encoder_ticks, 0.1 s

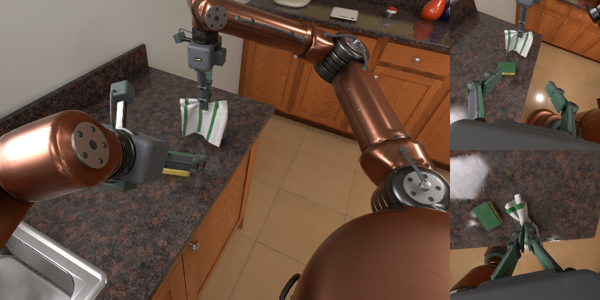R joints 95 80 -59 97 106 -107 32, 613 -391 1060, 0 0 -100, 17 -99 0, 4. L joints 122 60 -92 102 -39 40 -32, 525 -113 1139, 9 -75 -66, -99 -11 -1, 110. Torso joints 275. Camera 282 189 1511, 29 -66 -69, -89 -45 5
3132,2962,1373,3151,3259,828,2418,4,3438,2728,999,3210,1610,2500,1680,110,275

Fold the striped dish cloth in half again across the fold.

3132,2963,1373,3152,3259,829,2418,0,3439,2728,999,3210,1610,2500,1680,111,275
